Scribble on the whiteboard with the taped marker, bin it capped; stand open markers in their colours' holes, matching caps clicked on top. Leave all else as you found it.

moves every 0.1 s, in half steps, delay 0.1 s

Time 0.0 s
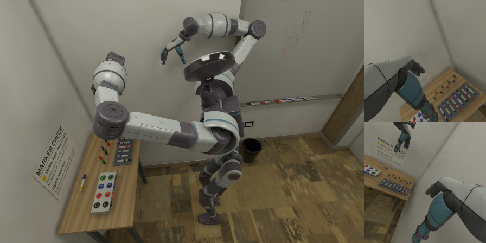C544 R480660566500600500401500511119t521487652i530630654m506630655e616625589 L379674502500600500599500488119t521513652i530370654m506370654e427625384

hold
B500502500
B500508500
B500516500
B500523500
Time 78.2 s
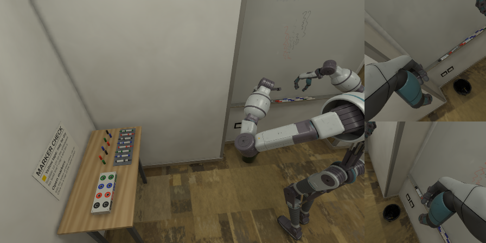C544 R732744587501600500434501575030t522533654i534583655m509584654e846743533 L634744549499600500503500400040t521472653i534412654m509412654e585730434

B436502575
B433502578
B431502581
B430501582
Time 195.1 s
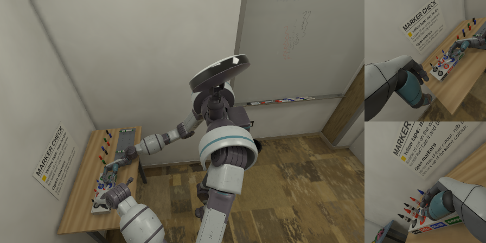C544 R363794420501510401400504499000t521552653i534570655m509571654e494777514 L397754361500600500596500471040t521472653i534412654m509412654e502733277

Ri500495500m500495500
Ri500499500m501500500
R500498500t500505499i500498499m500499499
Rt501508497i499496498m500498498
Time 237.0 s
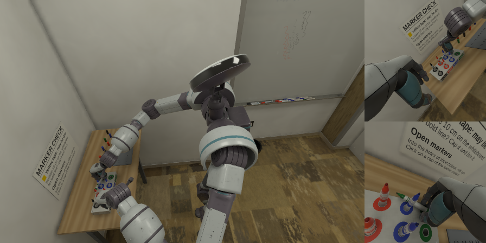C544 R347800429500600500403500524022t521537653i534579654m509580654e437725519 L397754361500600500596500471040t521472653i534412654m509412654e502733277

Rt500505500i500496500
Rt500506500i500495500m500495500
Rt500505500i500495500m500495500
Rt500506500i500495500m500495500
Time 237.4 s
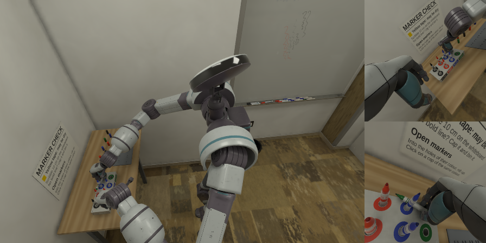C544 R347800429500600500403500524012t521541654i534574655m509574655e437725519 L397754361500600500596500471040t521472653i534412654m509412654e502733277

Rt500503499i500499500m500499500
Rt501507498i499499499m500499499
Rt501509497i499498499m500498498
hold
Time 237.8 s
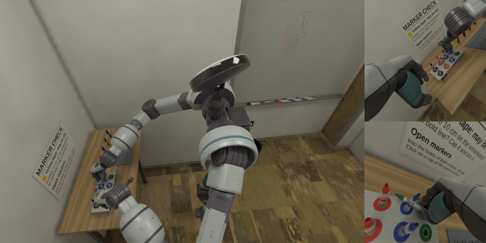C544 R347800429500600500403500524011t521542654i534573655m509573655e436724519 L397754361500600500596500471040t521472653i534412654m509412654e502733277

R499502503t501509498i499495499m499495499
R503500512
R506498526
R509500539
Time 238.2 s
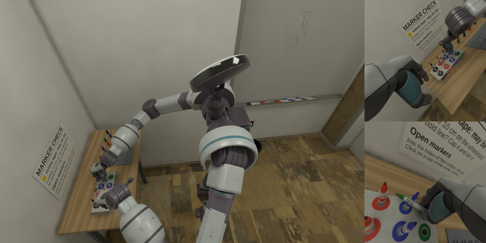C544 R348800431500600500403500524010t521543654i533573655m509573655e437724519 L397754361500600500596500471040t521472653i534412654m509412654e502733277

R511500551e515490544
R514500552e516488547
R514500552e520490546
R512502541
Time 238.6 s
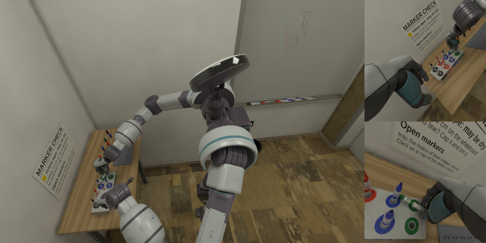C544 R350800441499600500403499524010t521542654i533573655m509572655e440723528 L397754361500600500596500471040t521472653i534412654m509412654e502733277

R506500526
R504502511
hold
R498500501
